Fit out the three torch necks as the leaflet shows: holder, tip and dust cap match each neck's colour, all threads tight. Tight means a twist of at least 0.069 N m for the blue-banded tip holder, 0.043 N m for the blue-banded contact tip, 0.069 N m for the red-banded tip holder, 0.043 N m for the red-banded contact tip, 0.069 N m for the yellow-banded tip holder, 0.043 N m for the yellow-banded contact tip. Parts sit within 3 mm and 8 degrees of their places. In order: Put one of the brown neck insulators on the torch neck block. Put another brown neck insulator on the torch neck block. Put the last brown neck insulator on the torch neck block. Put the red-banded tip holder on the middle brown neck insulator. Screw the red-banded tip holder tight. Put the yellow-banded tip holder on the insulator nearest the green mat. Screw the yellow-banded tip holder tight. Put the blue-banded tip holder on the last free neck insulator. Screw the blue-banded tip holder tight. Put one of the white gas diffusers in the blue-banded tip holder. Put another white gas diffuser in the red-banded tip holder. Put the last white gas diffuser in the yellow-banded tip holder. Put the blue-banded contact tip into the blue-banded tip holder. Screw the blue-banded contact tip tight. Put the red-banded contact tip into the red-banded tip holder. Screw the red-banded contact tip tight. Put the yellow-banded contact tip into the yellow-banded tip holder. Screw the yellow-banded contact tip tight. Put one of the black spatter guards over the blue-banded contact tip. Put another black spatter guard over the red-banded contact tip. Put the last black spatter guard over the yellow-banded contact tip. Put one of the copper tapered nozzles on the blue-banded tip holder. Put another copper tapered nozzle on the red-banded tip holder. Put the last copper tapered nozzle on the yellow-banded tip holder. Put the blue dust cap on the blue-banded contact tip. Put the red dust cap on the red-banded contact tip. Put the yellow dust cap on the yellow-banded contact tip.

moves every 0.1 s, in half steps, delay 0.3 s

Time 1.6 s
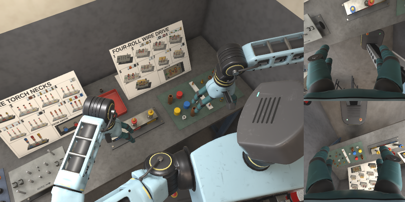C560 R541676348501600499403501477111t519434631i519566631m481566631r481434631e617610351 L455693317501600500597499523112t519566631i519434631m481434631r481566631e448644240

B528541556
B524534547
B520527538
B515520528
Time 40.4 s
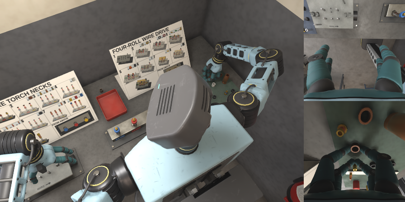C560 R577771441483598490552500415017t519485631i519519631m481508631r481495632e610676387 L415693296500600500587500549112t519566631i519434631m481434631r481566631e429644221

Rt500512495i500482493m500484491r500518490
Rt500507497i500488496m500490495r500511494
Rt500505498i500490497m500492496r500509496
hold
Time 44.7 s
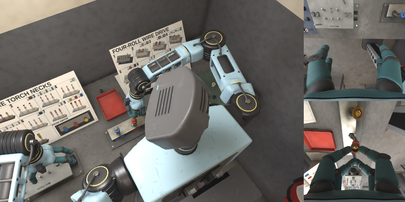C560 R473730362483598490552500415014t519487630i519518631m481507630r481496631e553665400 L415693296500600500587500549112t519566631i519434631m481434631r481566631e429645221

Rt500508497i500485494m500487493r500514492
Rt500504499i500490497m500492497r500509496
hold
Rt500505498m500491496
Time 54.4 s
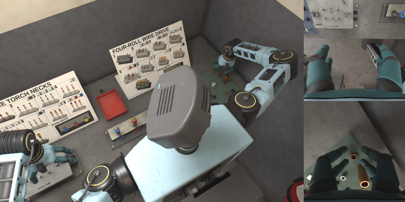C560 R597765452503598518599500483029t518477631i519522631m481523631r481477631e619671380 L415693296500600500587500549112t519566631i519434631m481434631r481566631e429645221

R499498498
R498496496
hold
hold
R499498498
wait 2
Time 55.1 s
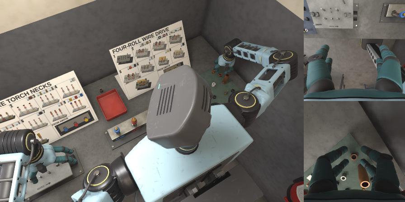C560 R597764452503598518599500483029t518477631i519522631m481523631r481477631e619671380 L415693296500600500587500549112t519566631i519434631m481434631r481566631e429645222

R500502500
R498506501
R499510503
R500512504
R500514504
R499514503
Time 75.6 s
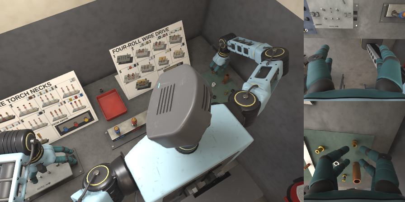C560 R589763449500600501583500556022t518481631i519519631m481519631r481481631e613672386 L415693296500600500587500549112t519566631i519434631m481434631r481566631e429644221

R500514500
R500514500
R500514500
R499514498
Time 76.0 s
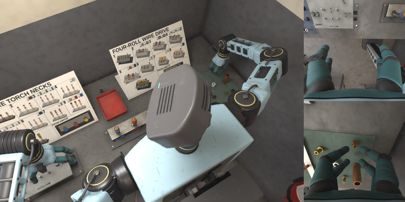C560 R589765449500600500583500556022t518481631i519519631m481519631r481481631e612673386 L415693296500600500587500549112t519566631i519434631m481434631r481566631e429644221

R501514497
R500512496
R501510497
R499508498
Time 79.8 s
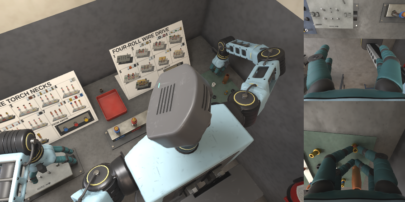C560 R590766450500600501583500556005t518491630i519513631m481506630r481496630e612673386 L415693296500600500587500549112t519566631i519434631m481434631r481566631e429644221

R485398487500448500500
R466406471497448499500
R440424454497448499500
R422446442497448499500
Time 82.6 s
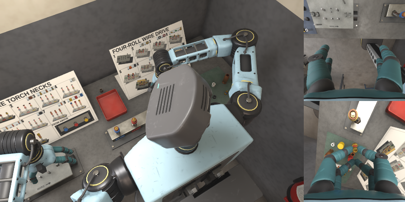C560 R505728388501600500417501556005t518491630i519512630m481506630r481495630e577663401 L415693296500600500587500549112t519566631i519434631m481434631r481566631e429644221

R409502428499450503500t500513493i500479489m500480488r500520488
R416502434499450503500t500513494
R429504444499448503500m500480489
R443510455499448503500
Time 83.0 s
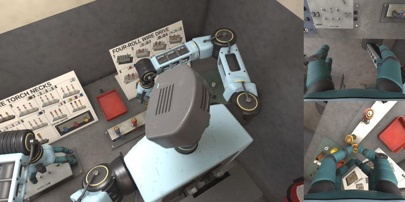C560 R489728377501600500404501530005t518491630i519512630m481506630r481496630e558663401 L415693296500600500587500549112t519566631i519434631m481434631r481566631e429644221

R459514468501456502500
R477518482
R492516491t500511495i500482491m500483491r500517490
Rt500506498i500488495m500490495r500511495
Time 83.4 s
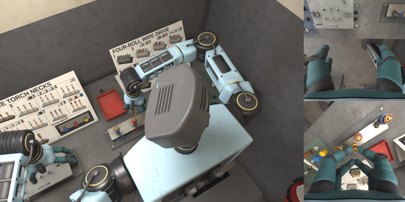C560 R477729368501600500400501501004t518492630i519512630m481506630r481496630e546664397 L415693296500600500587500549112t519566631i519434631m481434631r481566631e429644221

Rt500505498i500490496m500492496r500509496
hold
R502500499i500491496
hold
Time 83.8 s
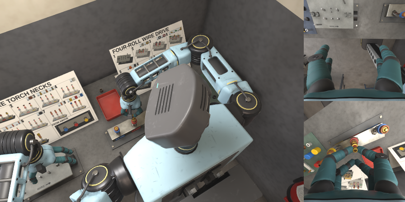C560 R475732366501600500400501493005t518491631i519512630m481507630r481495630e544665397 L415693296501600500587499549112t519566631i519434631m481434631r481566631e429644221

hold
R504502500
R504504500
R505506502
R503506503
hold
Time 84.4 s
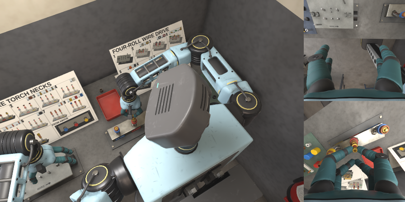C560 R475732366500600500400501493005t518491631i519512630m481507630r481495631e544665397 L415693296501600500587499549112t519566631i519434631m481434631r481566631e429644221

R503502501
hold
hold
hold
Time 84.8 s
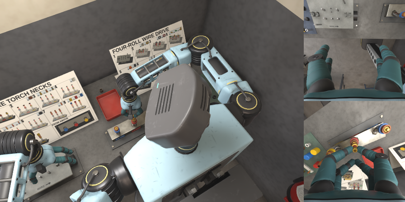C560 R475733367500600500400500493005t518491631i519512630m481507630r481495631e544666397 L415693296501600500587499549112t519566631i519434631m481434631r481566631e429644221

hold
R506500499
hold
hold
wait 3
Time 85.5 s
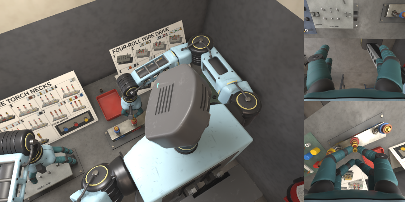C560 R476733367500600500400500493005t518491631i519512630m481507630r481495631e545666397 L415693296501600500587499549112t519566631i519434631m481434631r481566631e429644221

R504500498
R505502498
hold
R504504500
R504504498
hold
R504504498
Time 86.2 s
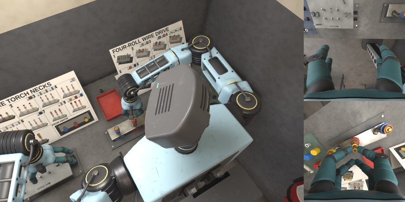C560 R476734367500600500400500493005t518491631i519512630m481507630r481495631e545666397 L415693296501600500587499549112t519566631i519434631m481434631r481566631e429644221

hold
R504504500
hold
R504504500
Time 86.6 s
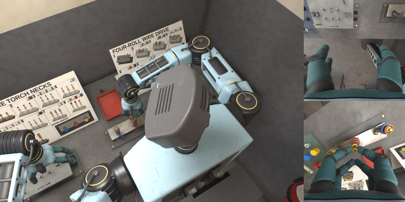C560 R476734367500600500400500493005t518491631i519512630m481507630r481495631e545666397 L415693296501600500587499549112t519566631i519434631m481434631r481566631e429644221

R504504498
R504504498
R504498498t500506498i500486495m500489495r500511495
Ri500485494m500488494r500512493
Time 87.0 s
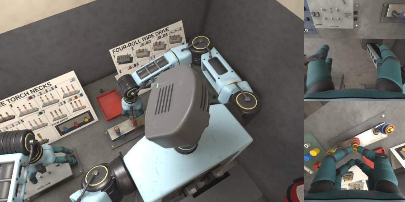C560 R476735367500600500400500493005t518492630i519514630m481507630r481495631e545667397 L415693296501600500587499549112t519566631i519434631m481434631r481566631e429644221

hold
Rr500512494
Rt500507497
hold
Ri500484493m500486493r500514493
Rt500508497i500483493
R504500498500502500500t500509496i500482492m500485492r500516492
R505502498500516500500m500484491r500516491
R508502499500532500500m500484492
R512502497500546500500r500515492
R512502497500552500500
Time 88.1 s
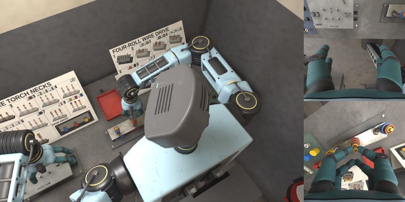C560 R476735367501600500400501495005t518492630i519513630m481507630r481496630e545667397 L415693296501600500587499549112t519566631i519434631m481434631r481566631e429644221

R511502495500552500500
R511500495500552500500
R511500495500552500500i500483493m500485493
R513502494500554500500
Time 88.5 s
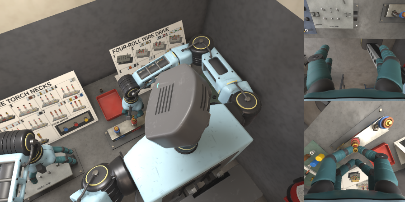C560 R477735367501600500402501518004t518492630i519513630m481507630r481496630e546667397 L415693296501600500587499549112t519566631i519434631m481434631r481566631e429644221

R512502493500554500500
R512500493500554500500
R509500492500552500500
R509500492500552500500
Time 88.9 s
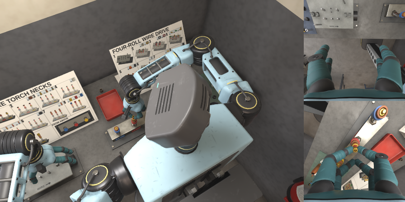C560 R479735366501600500413501549004t518492630i519513630m481507630r481496630e547668398 L415693296501600500587499549112t519566631i519434631m481434631r481566631e429644221

R509502492500552500500
R509502490501554502500
R507500490500554500500
R507500490500552500500
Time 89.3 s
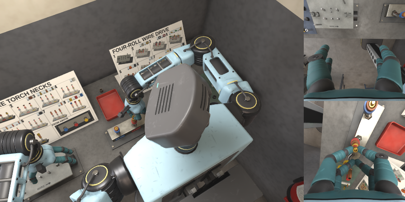C560 R479735365500600500428501570004t518492630i519513631m481507630r481496630e547668398 L415693296501600500587499549112t519566631i519434631m481434631r481566631e429644221

R507500490500552500500
R506500489500552500500
R504500489500552500500
R504500489500552500500
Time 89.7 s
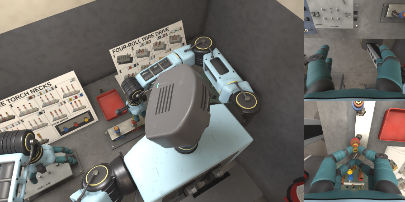C560 R480735363500600500455500589004t518492630i519513631m481507630r481496630e548669398 L415693296501600500587499549112t519566631i519434631m481434631r481566631e429644221

R504502489500552500500t501507497
R504502489500552500500
R501500488500552500500
R501500488500552500500
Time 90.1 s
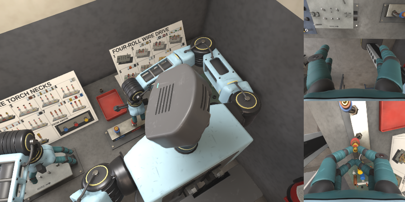C560 R481735362500600500479500598004t518492630i519513630m481507630r481496630e547669398 L415693296501600500587499549112t519566631i519434631m481434631r481566631e429644221

R500500489500552500500
R500502489500548500500
R501502493500534500500
hold
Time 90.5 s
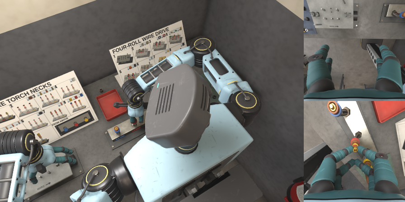C560 R480735361500600500509500600004t519492630i519513630m481507630r481496630e547670397 L415693296501600500587499549112t519566631i519434631m481434631r481566631e429644221

R501500497500508500500
R502500499500502500500
hold
hold
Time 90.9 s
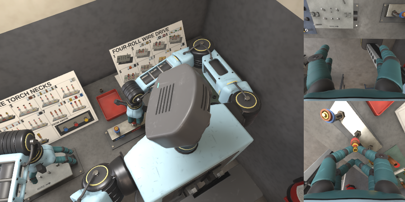C560 R480735360500600500527500596004t519492630i519513630m481507630r481496630e546671397 L415693296501600500587499549112t519566631i519434631m481434631r481566631e429644221

hold
R502502499
R499502498500510500500
R498500495500526500500
R497500493500540500500
R497502493500548500500
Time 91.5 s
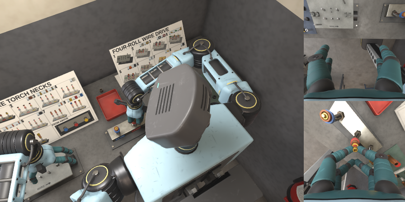C560 R480735360500600500528500596004t519492630i519512630m481507630r481496630e546671397 L415693296501600500587499549112t519566631i519434631m481434631r481566631e429644221

R496502491500552500500
R494500492500554500500
R494500492500554500500
R495500493500554500500
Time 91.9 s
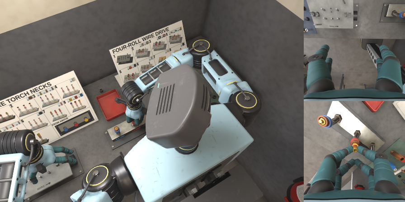C560 R480735359500600500550500587004t519492630i519512630m481507630r481496630e545671397 L415693296501600500587499549112t519566631i519434631m481434631r481566631e429644221

R493502494500554500500
R493502494501554502500
R493500494501552502500
R494500496500552500500
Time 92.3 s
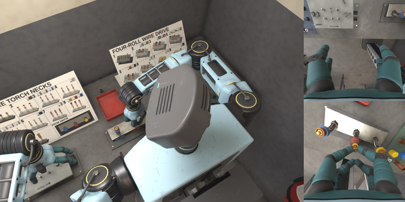C560 R479735358500600500571500571004t519492630i519512630m481507630r481496630e544672396 L415693296501600500587499549112t519566631i519434631m481434631r481566631e429644221

R492500497500552500500
R492502497500552500500
R492502497500552500500
R493500499500554500500
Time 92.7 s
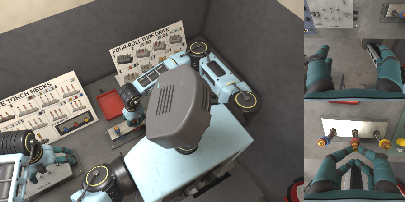C560 R477735357500600500588500547004t519492630i519512630m481507630r481496630e543673396 L415693296501600500587499549112t519566631i519434631m481434631r481566631e429644221

R491500500500554500500
R491500500501554502500
R492500501501552502500
R492502501501552502500
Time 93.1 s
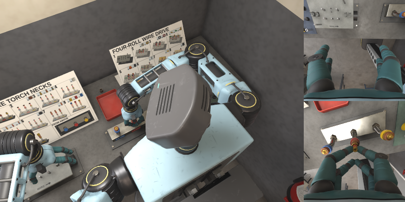C560 R476735357500600500598500519004t519492630i519512630m481507630r481496630e542674395 L415693296501600500587499549112t519566631i519434631m481434631r481566631e429644221

R493502503500552500500
R493500503500554500500
R493500503500554500500
R493502505500554500500
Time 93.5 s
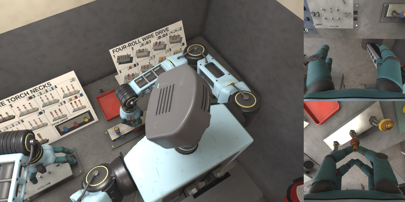C560 R474735357500600501599500490004t519492630i519512630m481507630r481496630e541675394 L415693296501600500587499549112t519566631i519434631m481434631r481566631e429644221

R493502505501552502500
R494500507501552502500
R496500506501552502500
R496500506500552500500
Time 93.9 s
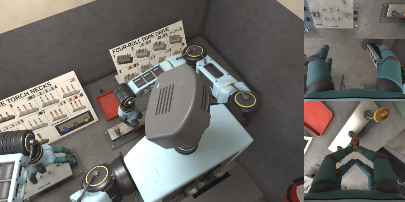C560 R473735358500600501590500457004t519492630i519512630m481507630r481496630e540676394 L415693296501600500587499549112t519566631i519434631m481434631r481566631e429644221

R496502506500552500500
R497502508500552500500
R497500508500552500500
R497500508500554500500
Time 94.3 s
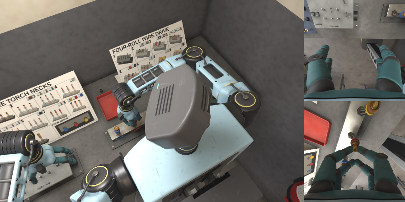C560 R472735358500600501577500436004t519492630i519512630m481507630r481496630e539677393 L415693296501600500587499549112t519566631i519434631m481434631r481566631e429644221

R500500509501554502500
R500502509501554502500
R500502509501552502500
R500500509500552500500t500508497i501484492r500514492
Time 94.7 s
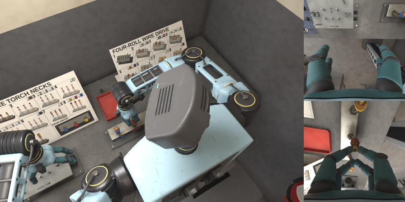C560 R471735360501600501551500414004t519492630i519512630m481507630r481496630e539678393 L415693296501600500587499549112t519566631i519434631m481434631r481566631e429644221

R502500510500552500500
R502502510500552500500
R504502509501552502500
R504500509501552502500
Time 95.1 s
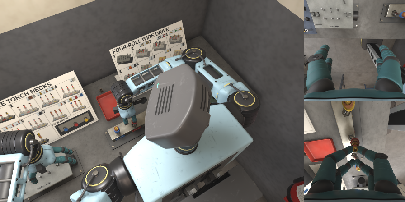C560 R470735361501600501528501404004t519492630i519512630m481507630r481496630e540679393 L415693296501600500587499549112t519566631i519434631m481434631r481566631e429644221

R504500509501552502500
R504502509500552500500
R506502508500552500500
R506500508500552500500
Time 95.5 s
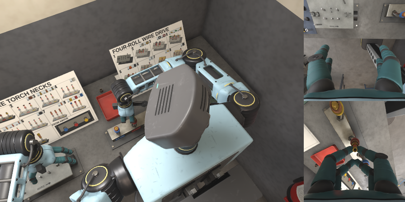C560 R470736362501600501499501400004t519491631i519512630m481507630r481496630e540680393 L415693296501600500587499549112t519566631i519434631m481434631r481566631e429644221

R508500508501554502500
R508500508501554502500
R509500505501542502500i501484493
R506502504498526501500i501484493
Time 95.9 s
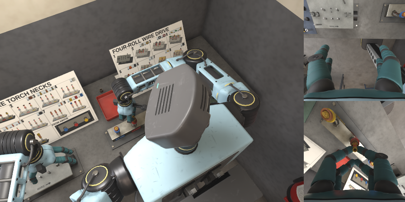C560 R471736364501600501470501405004t519491631i519512630m481507630r481496630e541681393 L415693296501600500587499549112t519566631i519434631m481434631r481566631e429644221

Ri501484493
Ri501484493
Ri501484493
Ri501484493
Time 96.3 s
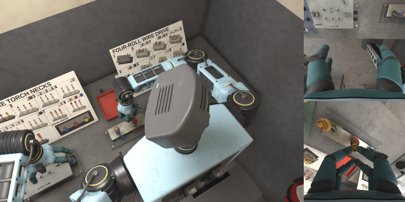C560 R471736365501600500449501414004t519491631i519512630m481507630r481496630e542682394 L415693296501600500587499549112t519566631i519434631m481434631r481566631e429644221

R502500499500500500500i501484493
Ri501484493
R504498500i501484493
R504496498501498502500i501484493
Ri501484493
Ri502484493
Rt500505498i502489495m500490495r500510495
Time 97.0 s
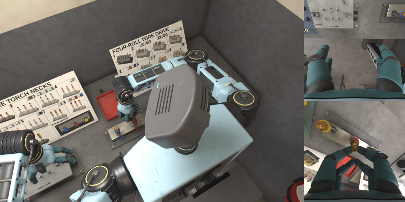C560 R471735365501600500448500415004t519492631i519512630m481507630r481496630e542682394 L415693296501600500587499549112t519566631i519434631m481434631r481566631e429644221

Rt500503499i501493497m500494497r500506497
R502496499i501493497
Ri501493497
Ri501493497
Ri501492497m500493497r500507497
Rt500505498i501490496m500491496r500509496
